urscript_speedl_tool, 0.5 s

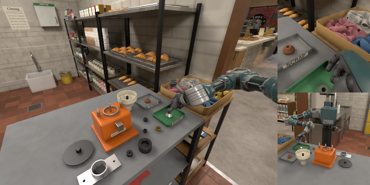R 163 410 568, -48 85 19, 39 1 92, 29, tips 16 17 107, 16 77 108, 6 44 74, -10 40 66, -21 39 60. Base. Camera 467, 0 48 88, 100 1 0

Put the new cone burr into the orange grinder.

speedl(in_tool([-0.016, -0.002, 0.016, -0.01, 0.00, 0.01]), a=5)
rq_move(178)
set_thumb([0.000, 0.000, 0.000])
set_index([0.000, 0.000, 0.000])
set_middle([0.000, 0.000, 0.000])
set_ring([0.000, 0.000, 0.000])
set_little([0.000, 0.000, 0.000])
set_base([0.000, 0.000, 0.000])
